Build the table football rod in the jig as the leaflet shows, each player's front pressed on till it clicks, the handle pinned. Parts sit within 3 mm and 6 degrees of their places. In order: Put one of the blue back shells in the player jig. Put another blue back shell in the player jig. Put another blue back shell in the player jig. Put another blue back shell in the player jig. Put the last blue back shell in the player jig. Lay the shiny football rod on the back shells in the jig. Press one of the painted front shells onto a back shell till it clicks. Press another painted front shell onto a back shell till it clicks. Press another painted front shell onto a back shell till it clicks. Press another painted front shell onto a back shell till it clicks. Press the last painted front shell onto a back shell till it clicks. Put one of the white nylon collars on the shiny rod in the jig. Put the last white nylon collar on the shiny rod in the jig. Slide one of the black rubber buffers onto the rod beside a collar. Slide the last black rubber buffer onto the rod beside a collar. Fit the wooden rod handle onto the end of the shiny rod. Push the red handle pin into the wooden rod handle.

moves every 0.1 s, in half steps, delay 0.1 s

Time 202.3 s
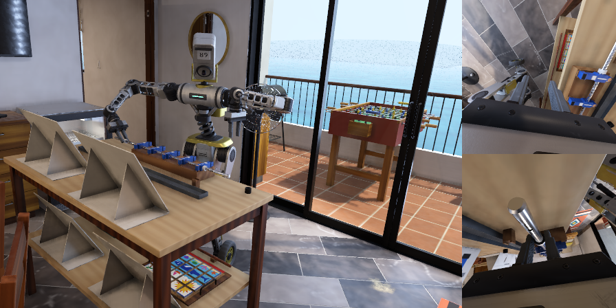C516 R355634747554571455564500577022e343564836 L510603691500600500429500429040e575563719

R569500442
R563500448
R548500461
R536500472
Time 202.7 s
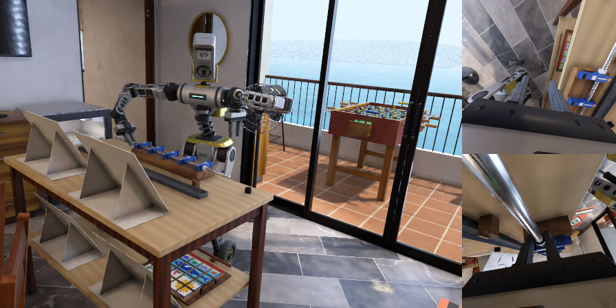C516 R370634735554571455564500577022e341570829 L510603691500600500429500429040e575563719

R525500479
R521500483
R513500489
hold
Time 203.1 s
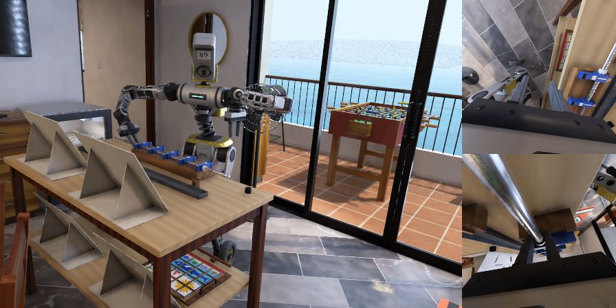C516 R375634731554571455564500577022e340573825 L510603691500600500429500429040e575563719

R500500500
hold
R500500502500500500523
hold
hold
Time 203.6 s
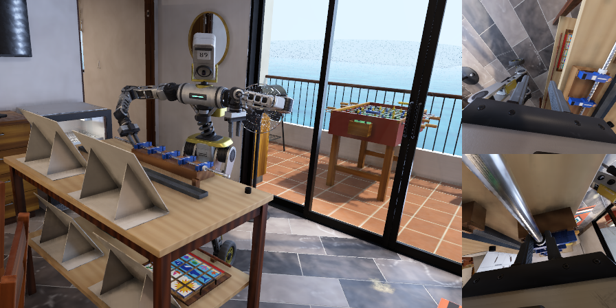C516 R375634731554571455564500577039e340573824 L510603691500600500429500429040e575563719

hold
R498498502
R487484509
R477468519
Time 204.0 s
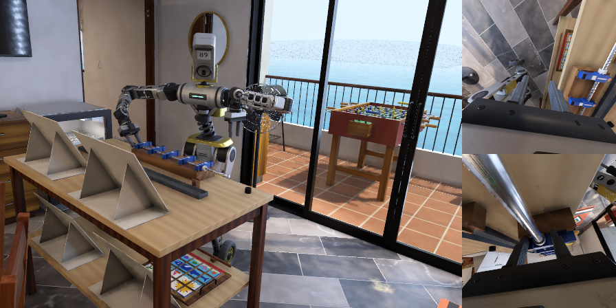C516 R375633731554571455564500577045e340573824 L510603691500600500430500429040e575563719

R473464522
R477470519
R487482509
hold
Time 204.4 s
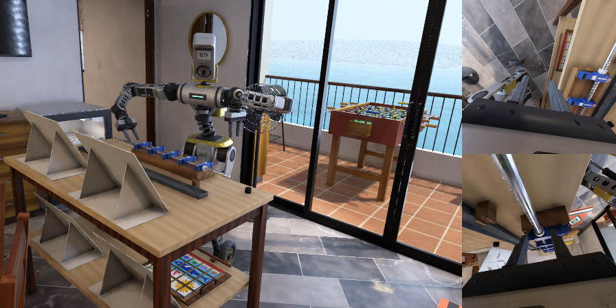C516 R370626735554571455564500577045e341569830 L510603691500600500429500429040e575563719

hold
hold
R499492480489490511508
R501482454479480525500
R502480430472472538500
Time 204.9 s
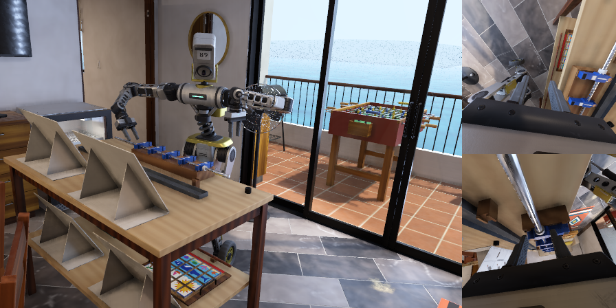C516 R370626734553571454561504579049e341569829 L510603691500600500429500429040e575563719

R503482416467466546500e486520437
R501486408465462550500e488522425
R502490404467460554500e493526417
R504498404471460554500e497524416
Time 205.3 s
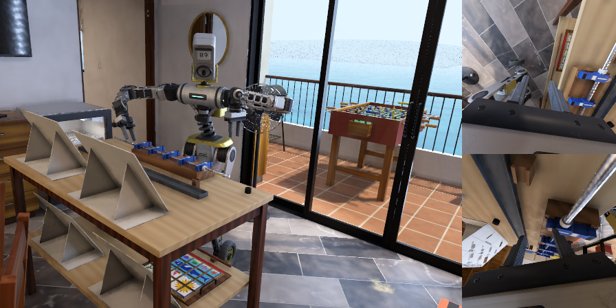C516 R370621714540576448528544585053e338575812 L510603691500600500429500429040e575563719

R504498404471460554500
R502500404473460557500
R502502404475460557500
R502502404479458557500
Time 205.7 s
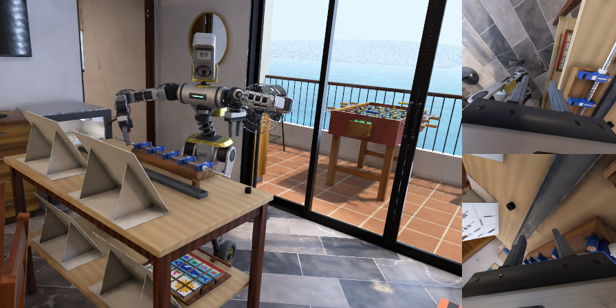C516 R371621696526578443487561578053e338578798 L510603691500600500429500429040e575563719

R504502404481458559500
R504502404483460559500
R502504404485460559500e533492414
R501510408486460561500
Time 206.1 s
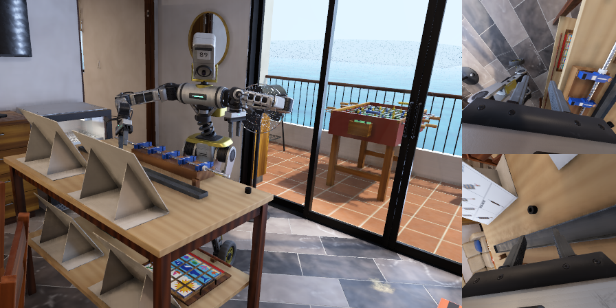C516 R371621675511577437439555557053e343580779 L510603691500600500429500429040e575563719

R501516410488462561500
R503526416493462560500
R500532424495464558500
R499532446495474546500
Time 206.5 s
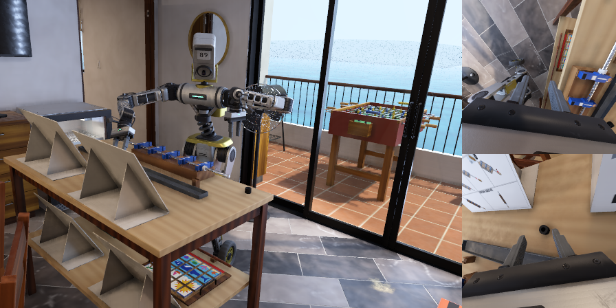C516 R372624656496574433408524531053e353578762 L510603691500600500429500429040e575563719

R500526466498484530500
R499516484499492514500
R500508496
R498504502500500500500
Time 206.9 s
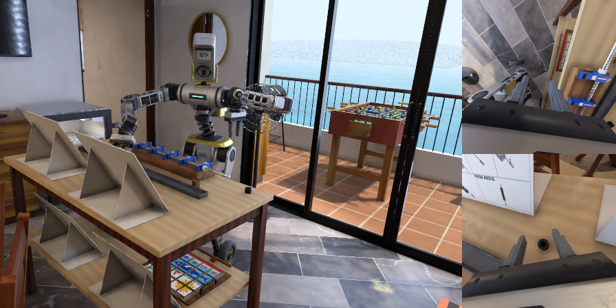C516 R372629647488571430401500516053e359580754 L510603691500600500429500429040e575563719

hold
hold
hold
R502522502
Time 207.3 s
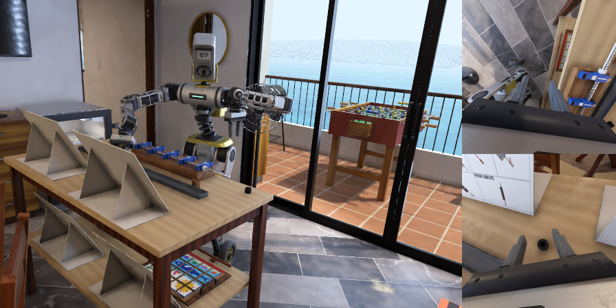C516 R372629647488571430401500516053e359580754 L510603691500600500429500429040e575563719

R502542502
R502556502
R502558500
R502550500
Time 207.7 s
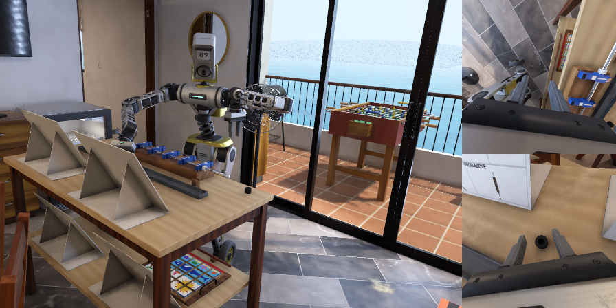C516 R372639648489571430401500517053e360583754 L510603691500600500429500429040e575563719

R502536502
R500518502
R500508500
hold
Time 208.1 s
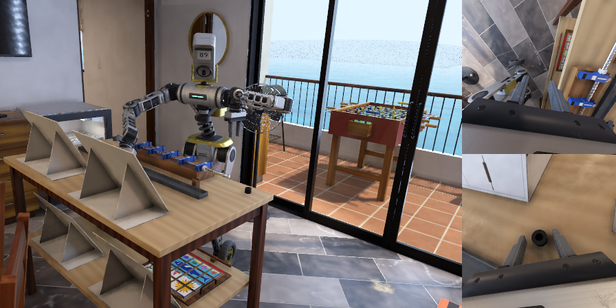C516 R372645648488571430401500517053e362588754 L510603691500600500429500429040e575563719

hold
R500498500500500500460
R500498500500500500460
R500500500500500500460
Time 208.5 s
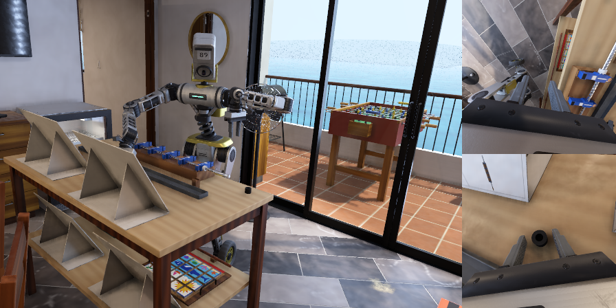C516 R372645648488571430401500517028e362588754 L510603691500600500429500429040e575563719

R500500500500500500472
R500500500
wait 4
R500474504500502500500e490480501
R495452514500504494500
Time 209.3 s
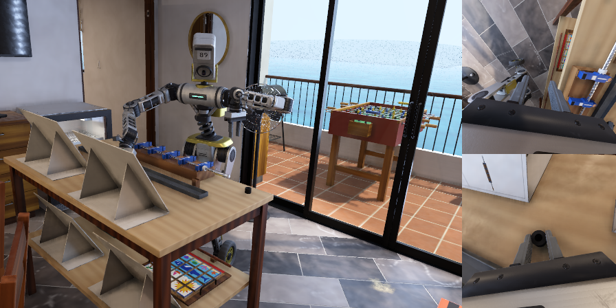C516 R372645648488571430401500517027e362588754 L510603691500600500429500429040e575563719

R481452547501514476500
R467470584502524458500
R460482606505530448500
R460488612507534446500
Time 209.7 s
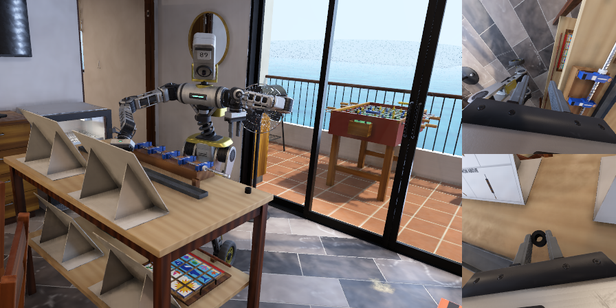C516 R367636660494573432407520529027e349583769 L510603691500600500429500429040e575563719

R460490612507534446500
R459490614509534446500
R457490614511536447500e466476610
R460488612513536447500
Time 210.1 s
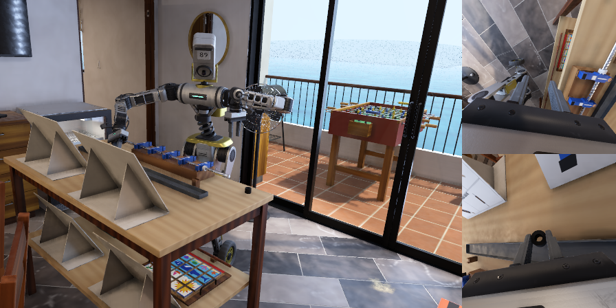C516 R360633681506576435427547550027e341582787 L510603691500600500429500429040e575563719

R460488612515534447500
R459490614517534447500
R457488614519536449500
R457488614521536449500
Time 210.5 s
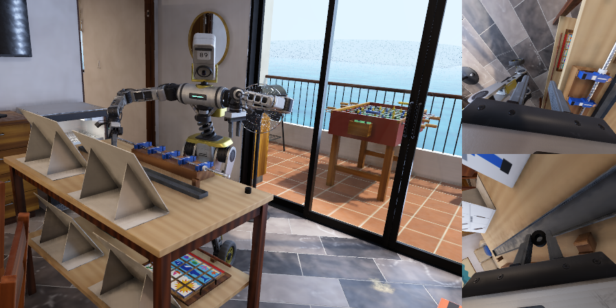C516 R351631705519578440465562570027e338576809 L510603691500600500430500429040e575564719

R457488614523536449500
R457488614523536451500
R457486614525536451500
R457486614527536451500
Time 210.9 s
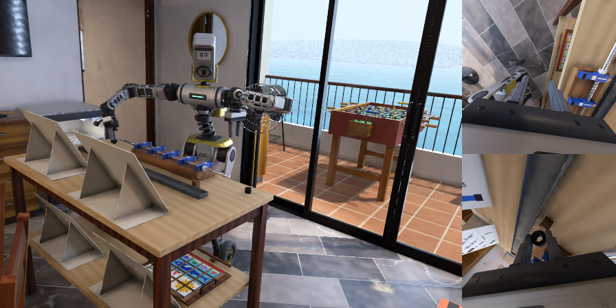C516 R342628730532577445508555583027e340569828 L510603691500600500429500429040e575564719

R458486612529534454500
R458488612529534454500
R460488610531532456500
R462488602530530460500
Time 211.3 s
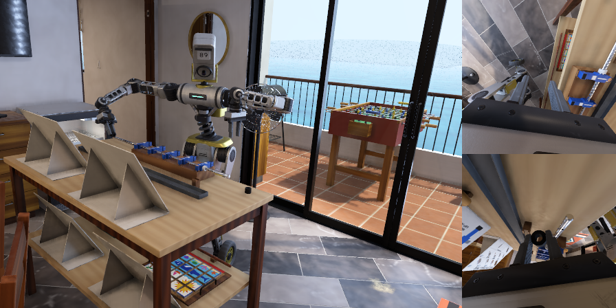C516 R332625757547574451549525584027e346561841 L510603691500600500429500429040e575564719

R469490578524522469500
R481494553517514479500
R491498525509508490500
hold
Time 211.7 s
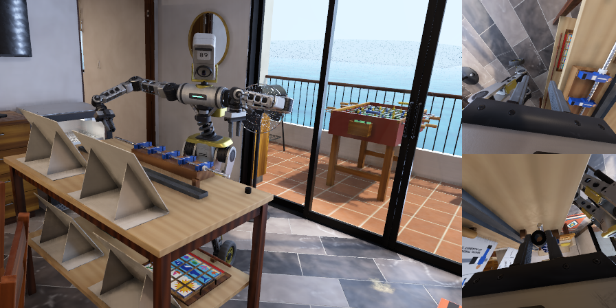C516 R327623771554571455563502578027e347559842 L510603691500600500429500429040e575564719

R500500500500500500500
hold
hold
R502520496
R506540492
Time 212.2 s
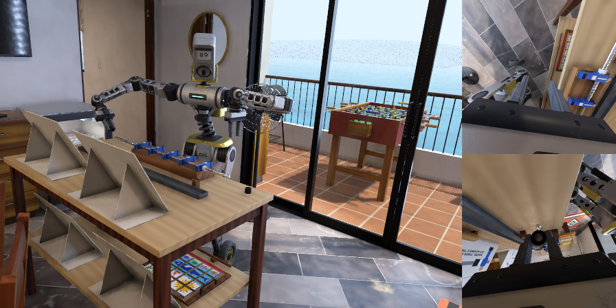C516 R327623772555571455564500577027e347559842 L510603691500600500429500429040e575564719

R511550489
R513548487
R515532487
R515514487
